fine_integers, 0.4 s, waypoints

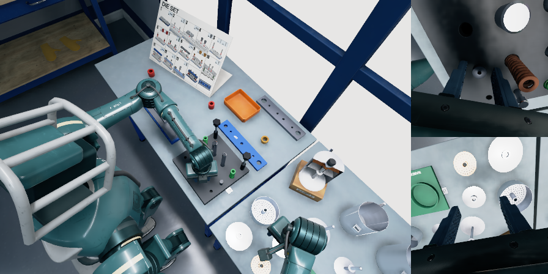R 401 -398 1056, 0 0 -100, 0 100 0, 62. L 369 -61 887, 0 0 -100, 86 -50 0, 39. Base. Camera 191 -316 1808, 29 38 -88, 80 -60 1
40098,-39818,105639,-13,31376,-1,6152,36929,-6125,88650,27213,15650,55,3866,0,0,0

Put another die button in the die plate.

40098,-39822,105591,-11,31380,0,6152,36919,-6126,88611,27212,15651,53,0,-25,24,-1
